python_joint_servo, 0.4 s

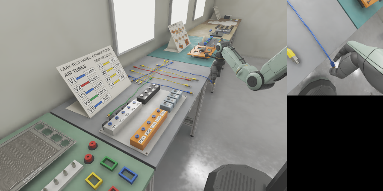R joints 44 22 89 -8 -102 27, 464 -372 841, -15 40 -90, 23 -87 -43, 16, tips 19 31 149, 20 81 150, 8 52 90, -13 49 80. Torso joints 664. Base. Camera 330 808 1410, 45 -70 -55, -85 -53 -2
arm.servo_j([0.773, 0.384, 1.549, -0.137, -1.777, 0.478])
arm.gripper.move(0.016)
arm.move_thumb(0.019, 0.031, 0.149)
arm.move_index(0.020, 0.081, 0.150)
arm.move_middle(0.008, 0.052, 0.090)
arm.move_ring(-0.013, 0.049, 0.080)
torso.move(0.664)
base.move(0.000, 0.000, 0.000)

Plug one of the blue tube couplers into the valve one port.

arm.servo_j([0.769, 0.376, 1.547, -0.138, -1.764, 0.485])
arm.move_thumb(0.019, 0.032, 0.149)
